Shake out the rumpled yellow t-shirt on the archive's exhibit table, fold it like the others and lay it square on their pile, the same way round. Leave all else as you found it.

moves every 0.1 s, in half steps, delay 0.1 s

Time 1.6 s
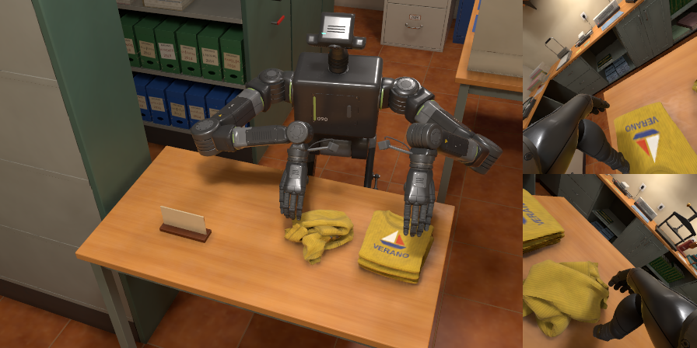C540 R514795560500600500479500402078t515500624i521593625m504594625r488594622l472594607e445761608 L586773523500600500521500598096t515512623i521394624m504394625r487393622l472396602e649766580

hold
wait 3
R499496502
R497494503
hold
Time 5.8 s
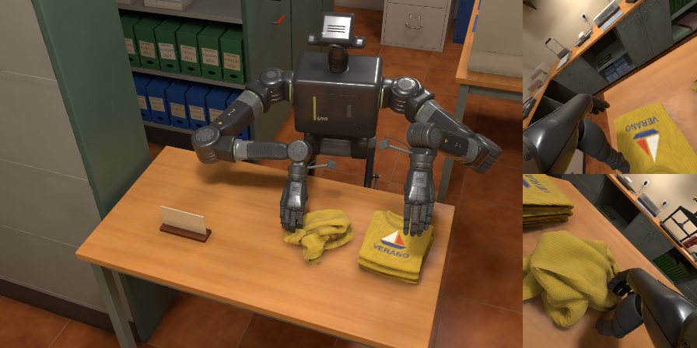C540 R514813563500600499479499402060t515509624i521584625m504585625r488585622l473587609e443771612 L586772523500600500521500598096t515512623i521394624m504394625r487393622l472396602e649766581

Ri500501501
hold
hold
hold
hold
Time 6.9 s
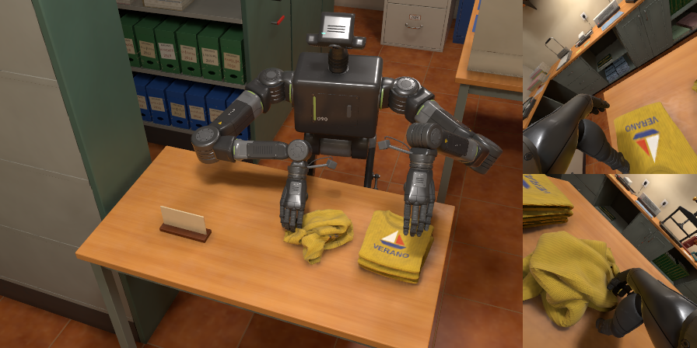C540 R514813563500600499479499402054t515513624i521583626m504581625r488581622l473583609e443771611 L586773523500600500521500598096t515512623i521394624m504394625r487393622l472396602e649766580

Rt500504500m500495500r500495500l500496500
Rt500504500i500496500m500495500r500495500l500496500
Rt500504500i500495500m500495500r500495500l500496500
Rt500504500m500495500r500495500l500496500
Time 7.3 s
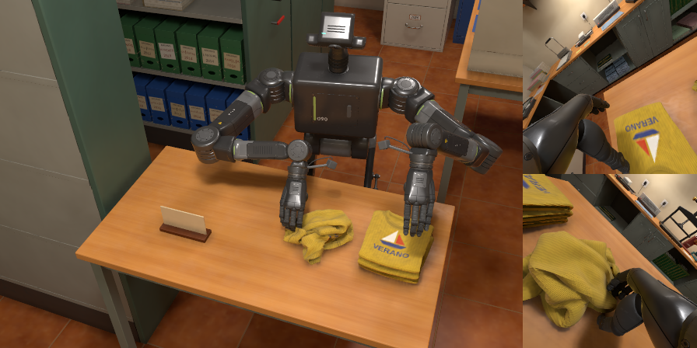C540 R514813563500600499479499402046t515517624i521580626m504576625r488575622l473578609e443771611 L586773523500600500521500598096t515512623i521394624m504394625r487393622l472396602e649766580

Rt500504500i500494500m500495500r500495500l500496500
Rt500504500i500494500m500495500r500495500l500496500
Rt499504500i500494500m500494500r500495500l500496500
Rt499504500i500493500m500494500r500495500l500496500
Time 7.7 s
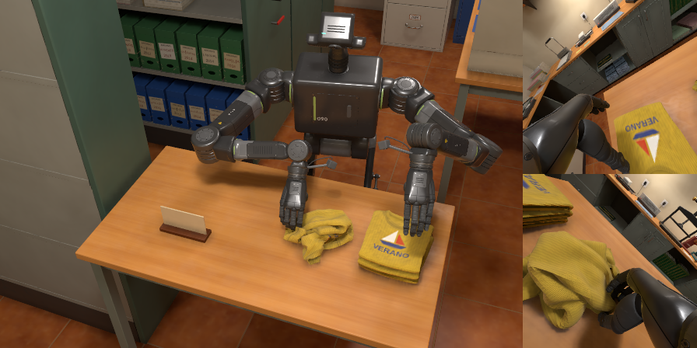C540 R514813563500600499479499402036t516522624i521575626m504570626r488569622l473573609e443771611 L586773523500600500521500598096t515512623i521394624m504394625r487393622l472396602e649766580

Rt500504500i500493500m500494500r500495500l500496500
Rt500504500i500493500m500494500r500495500l500495500
Rt500505500i500492500m500494500r500495500l500495500
Rt500505500i500492499m500494499r500495500l500495500
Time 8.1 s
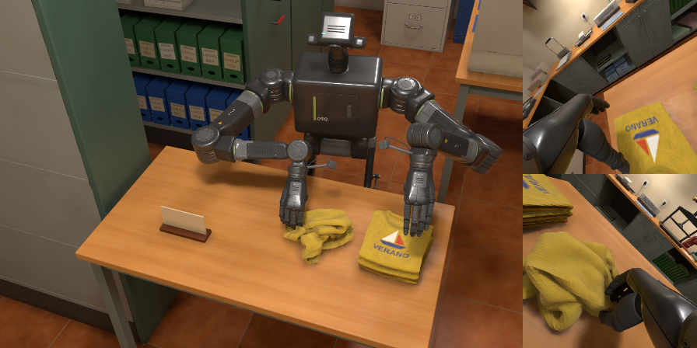C540 R514813563500600499479499402026t515526624i521570626m504564626r488563622l473569609e443771611 L586773523500600500521500598096t515512623i521394624m504394625r487393622l472396602e649766580

Rt500505500i500492499m500494499r500495500l500495500
R499504504t500505500i500492499m500494500r500495500l500495500
Rt500505500m500495500r500495500l500494500
R499502504t500506500i500494500m500495500r500495500l500494500
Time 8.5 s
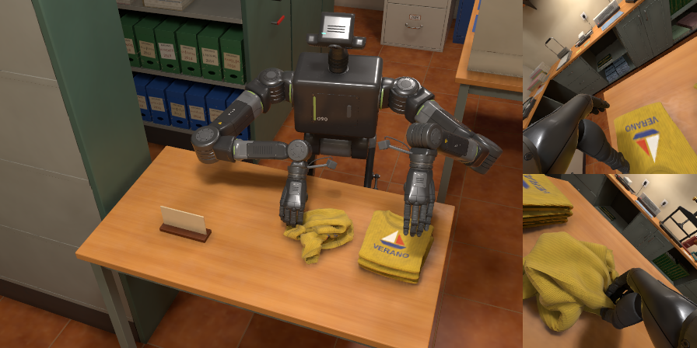C540 R514813563500600499479499402013t515531625i521562626m504557625r488557622l472562609e443771611 L586773523500600500521500598096t515512623i521394624m504394625r487393622l472396602e649766580

Rt500506500i500494500m500494500r500495500l500494500
Rt500507499i500493499m500494499r500494500l500494500
Rt500509499i500492499m500493499r500494500l500494500
Rt500509497i500494498m500497498l500494500
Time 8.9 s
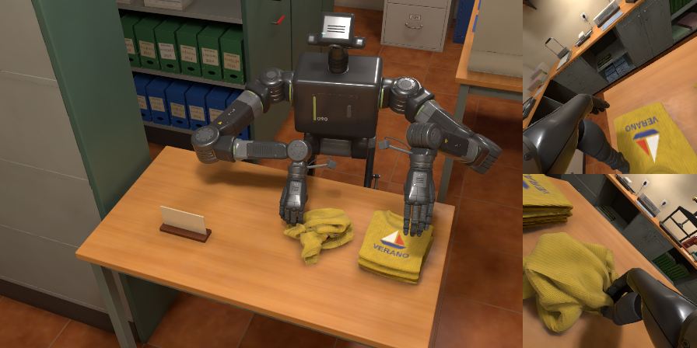C540 R514813563500600499479499402006t515534626i521557626m504552626r488550622l472554610e443771611 L586773523500600500521500598096t515512623i521394624m504394625r487393622l472396602e649766580

Rt503527490i499485494m501492496
Rt505542478i498476489m501487493
Rt507548471i498473486m501484491
hold
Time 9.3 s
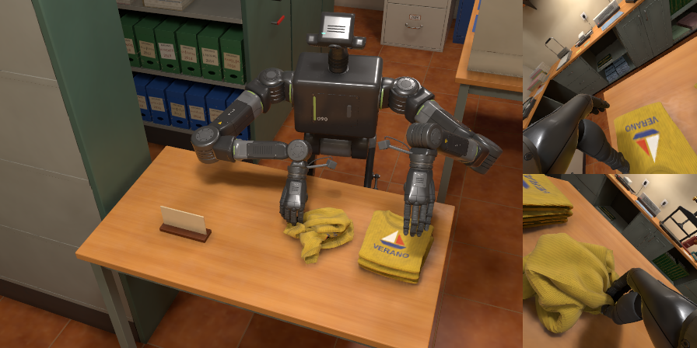C540 R514813563500600499479499402002t515536625i521554626m506552627r488547622l472549610e443771612 L586773523500600500521500598096t515512623i521394624m504394625r487393622l472396602e649766580

hold
Rt507547472
Ri498474487
hold
Rm500482491
R500502502t507547472
hold
Ri498473486m501482490
Rt507548471
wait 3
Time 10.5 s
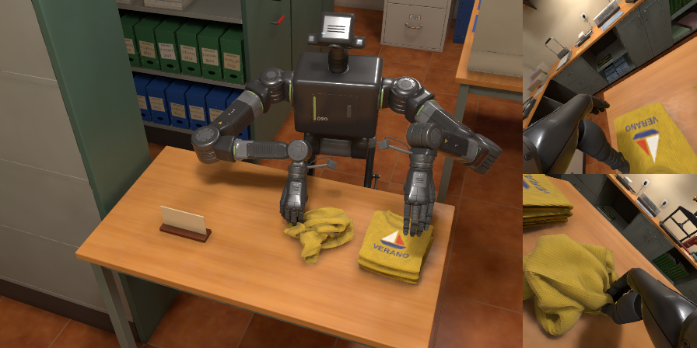C540 R514813563500600500479500402002t515536625i521554626m504552627r488547622l472549610e443771611 L586772523500600500521500598096t515512623i521394624m504394625r487393622l472396602e649766580

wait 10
R499484502
R499466502
R498440500
R498420499
R495402497494498501500
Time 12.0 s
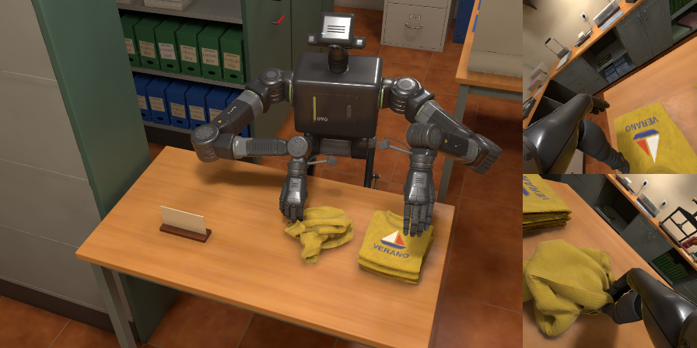C540 R513805563500600500479500402001t515537625i521554626m504552627r488547622l472549610e443766610 L586773523500600500521500598096t515512623i521394624m504394625r487393622l472396602e649766580

R493398498488496503500
R492394500484494502500
R491394498480492503500
R489396498480492503500
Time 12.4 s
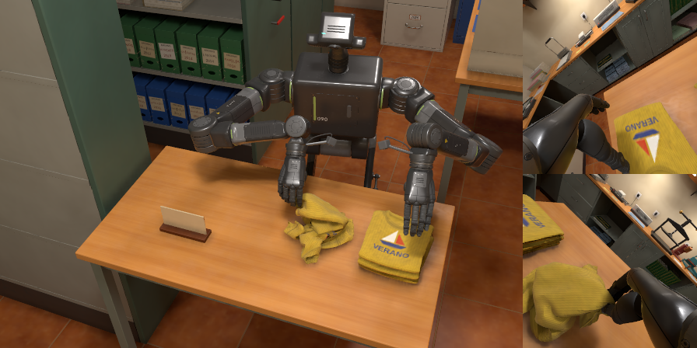C540 R512786562499600492482492402001t515537625i521554626m504553628r488547622l472549610e442755610 L586772523500600500521500598096t515512623i521394624m504394625r487393622l472396602e649766580

R487396497478490503500
R485396497478490501500
R485396496478492501500
R485398496480492503500
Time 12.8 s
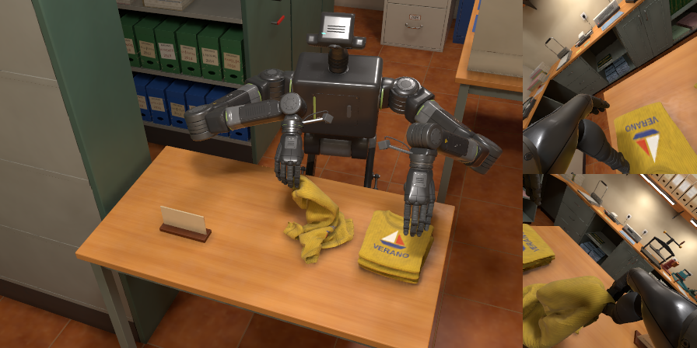C540 R510768561498598479487479403001t515537625i521554626m504553628r488547622l472549610e440748612 L586773523500600500521500598096t515512623i521394624m504394625r487393622l472396602e649766580

R483398496480492503500
R481400496480492503500
R481408496480492501500t507547472
R485426496484494502500
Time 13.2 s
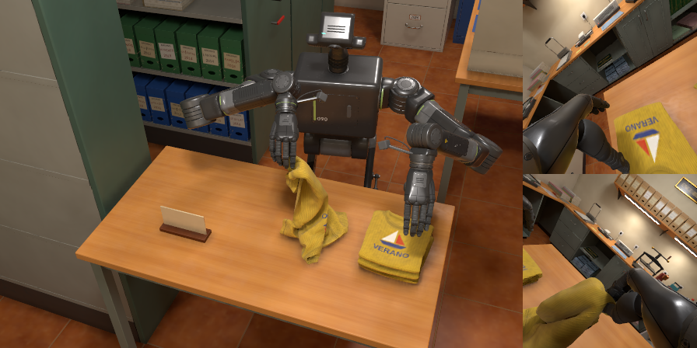C540 R507749559498594466493466406001t515537625i521554626m504553628r488547622l472549610e438741616 L586773523500600500521500598096t515512623i521394624m504394625r487393622l472396602e649766580

R487448497488496501500
R494472499
Rm501480489
hold
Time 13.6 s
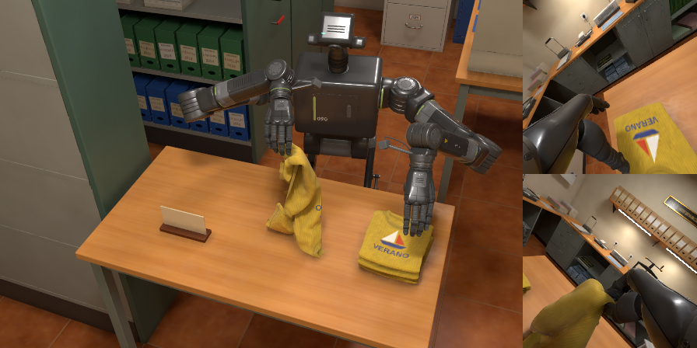C540 R505738558498591458496458409001t515538625i521555626m504553628r488547622l472549610e436737618 L586773523500600500521500598096t515512623i521394624m504394625r487393622l472396602e649766580

Rt507547472i497472486
hold
hold
hold
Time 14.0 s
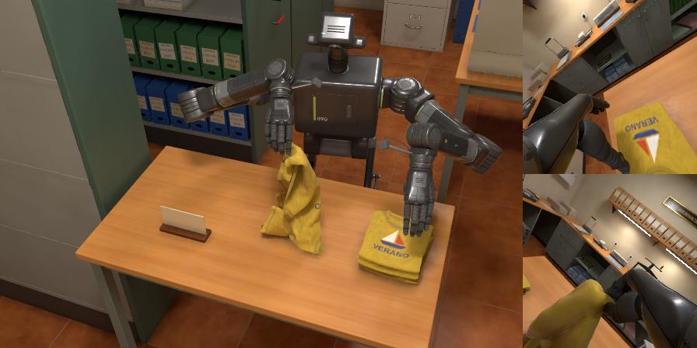C540 R505738558498591458496458409001t515538625i522555627m504553628r488547622l472549610e436737618 L586773523500600500521500598096t515512623i521394624m504394625r487393622l472396602e649766580

hold
hold
hold
hold
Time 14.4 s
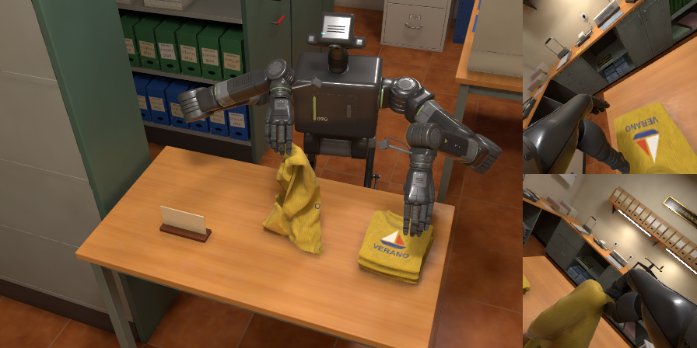C540 R505738558498591458496458409001t515538625i522555627m504554628r488547622l472549610e436737618 L586772523500600500521500598096t515512623i521394624m504394625r487393622l472396602e649766580

hold
hold
hold
hold
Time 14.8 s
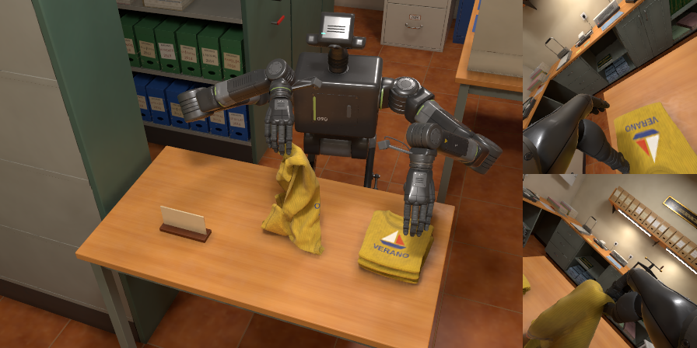C540 R505738558498591458496458409001t515538625i522555627m504554628r488547622l472549610e436737618 L586773523500600500521500598096t515512623i521394624m504394625r487393622l472396602e649766580

hold
hold
hold
hold
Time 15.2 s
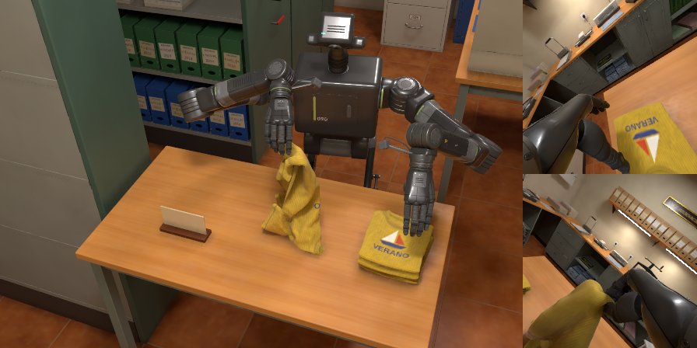C540 R505738558498591458496458409001t515538625i522555627m504554628r488547622l472549610e436737618 L586773523500600500521500598096t515512623i521394624m504394625r487393622l472396602e649766580

hold
hold
hold
hold
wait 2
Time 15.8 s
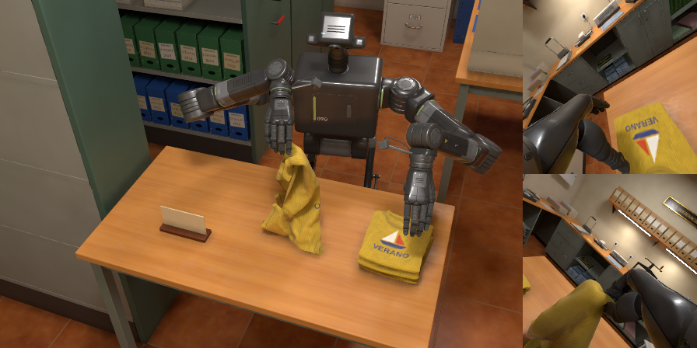C540 R505738558498591458496458409001t515538625i522555627m504554628r488547622l472549610e436737618 L586773523500600500521500598096t515512623i521394624m504394625r487393622l472396602e649766580

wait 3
R501494504 L499494502
R501484506498500500500e502490501 L499482504e494494501
R501470506e502474510 L501468504498500500500e491484504
R499456506e502458518 L501454506e488472509
R499448506e501446520 L501446506e486462510
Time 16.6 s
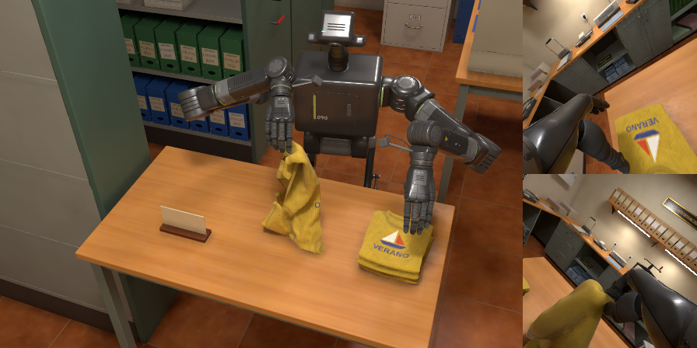C540 R505735558498590457496457410001t515538625i522555627m504554628r488547622l472549610e437735619 L586770523500600500521500598096t515512623i521394624m504394625r487393622l472396602e648764581

R499438504e503442520 L499438504e483452508
R499436502e504440517 L498436500e483450506
R498442500e504444517 L498444500e487452507
R500450500e504448516 L498450500e490454509
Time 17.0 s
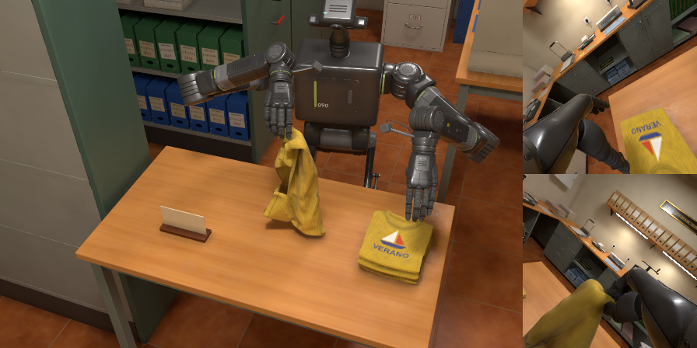C540 R505722559498590457496457410001t515538625i522555627m504554628r488547622l472549610e438720624 L586757523500600499521501598096t515512623i521394624m504394625r487393622l472396602e645753583

R500454502e501452514 L500454502e492456510
R500452502e501450514 L500452502e492454510
R499448502e501448514 L500448502e492454508
R499450502e503450512 L498450500e491454506
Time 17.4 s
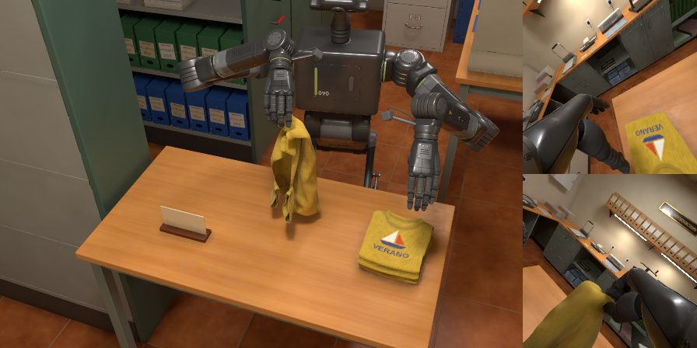C540 R505713558498590457496457410001t515538625i522555627m504554628r488547622l472549610e438710626 L586748523500600500521500598096t515512623i521394624m504394625r487393622l472396602e643744585

R499452502e502452510 L498450500e491456504
R500458500e502456508 L499458502e493460506
R500456500e502456508 L500456502e493462506
R500458502e502456508 L500458502e493462506
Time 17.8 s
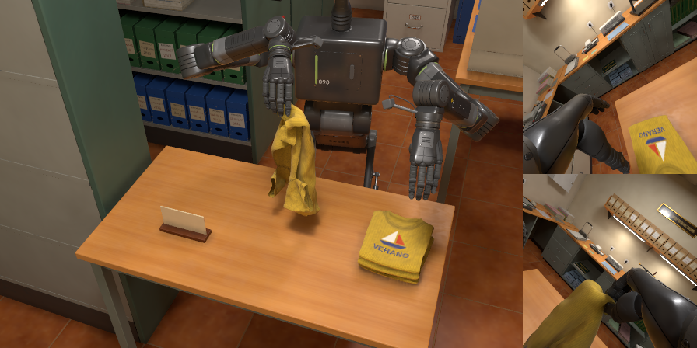C540 R505705558498591458496458410001t515538625i522555627m504554628r488547622l472549610e439701628 L586739523500600500521500598096t515512623i521394624m504394625r487393622l472396602e642736586

R499456502e502456508 L500456502e491460504
R498454500e501454506 L499456502e490462502
R498456500e501456506 L498458500e488464503
R500466502e499460504 L498466500e491468504
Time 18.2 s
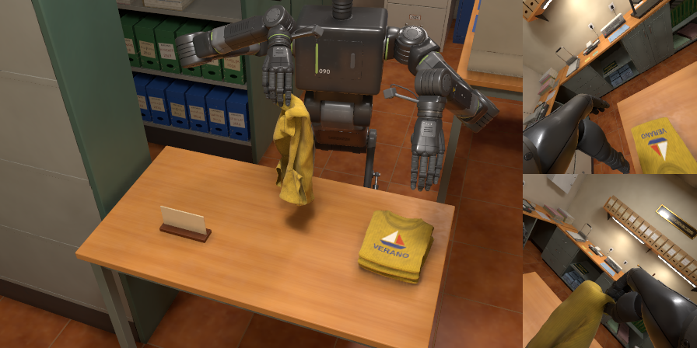C540 R505696558498591458496458410001t515538625i522555627m504554628r488547622l472549610e439693629 L586731523500600500521501598096t515512623i521394624m504394625r487393622l472396602e640729586

R500478502e499472504 L500480502502500500500e493480504
Le494496501
hold
hold
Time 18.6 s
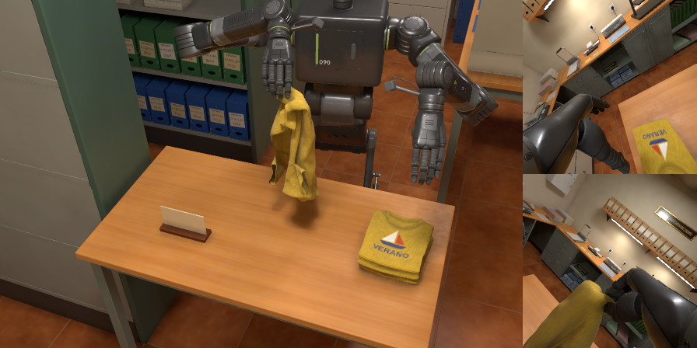C540 R505693558498590457496457410001t515538625i522555627m504554628r488547622l472549610e439689630 L586728523500600501521500598096t515512623i521394624m504394625r487393622l472396602e639726587

hold
R499496504 L499494502
hold
hold
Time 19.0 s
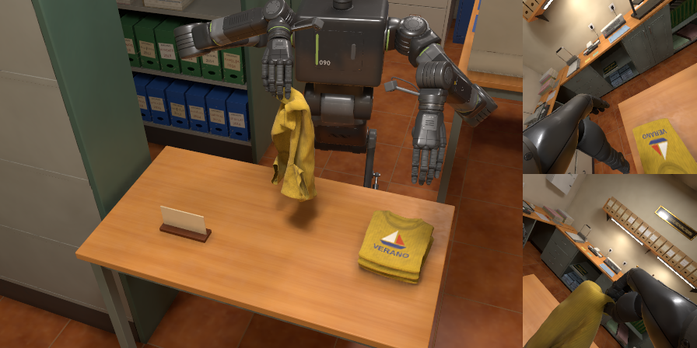C540 R505693558498590457496457410001t515538625i522555627m504554628r488547622l472549610e439689630 L586728523500600500521500598096t515512623i521394624m504394625r487393622l472396602e639726587

hold
hold
hold
hold
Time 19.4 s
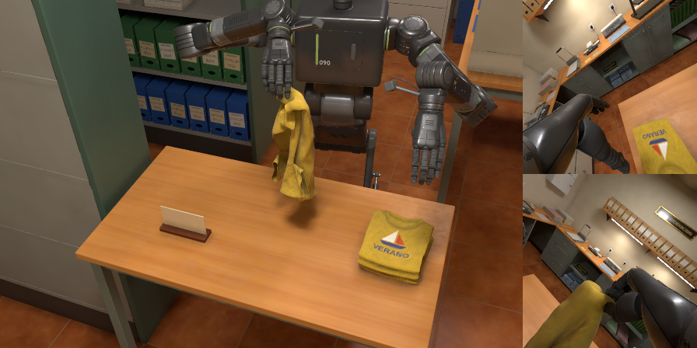C540 R505693558498590457496457410001t515538625i522555627m504554628r488547622l472549610e439689630 L586728523500600501521500598096t515512623i521394624m504394625r487393622l472396602e639726587

hold
hold
hold
hold
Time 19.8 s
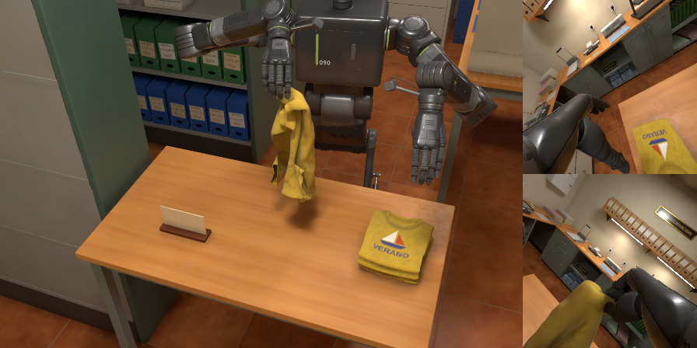C540 R505693558498590457496457410001t515538625i522555627m504554628r488547622l472549610e439689630 L586728523500600500521500598096t515512623i521394624m504394625r487393622l472396602e639726587

hold
hold
hold
hold
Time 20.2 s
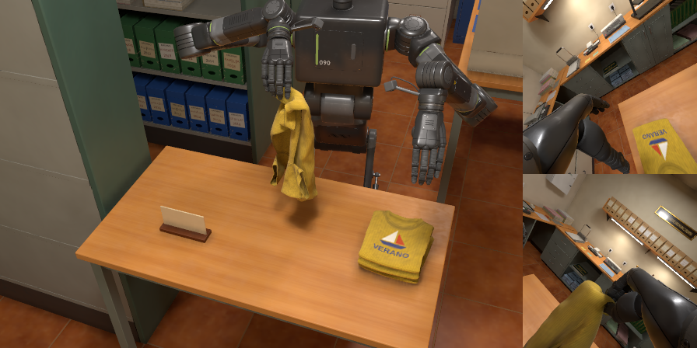C540 R505693558498590457496457410001t515538625i522555627m504554628r488547622l472549610e439689630 L586728523500600500521500598096t515512623i521394624m504394625r487393622l472396602e639726587

hold
hold
hold
hold
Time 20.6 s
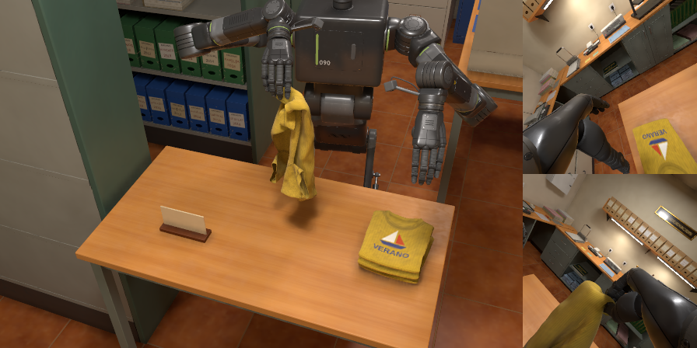C540 R505693558498590457496457410001t515538625i522555627m504554628r488547622l472549610e439689630 L586727523500600500521500598096t515512623i521394624m504394625r487393622l472396602e639726587

hold
hold
hold
hold
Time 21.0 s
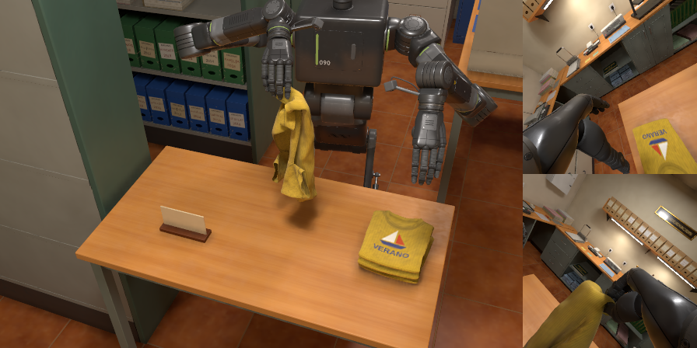C540 R505693558498590457496457410001t515538625i522555627m504554628r488547622l472549610e439689630 L586727523500600500521500598096t515512623i521394624m504394625r487393622l472396602e639726587

hold
hold
hold
hold
hold
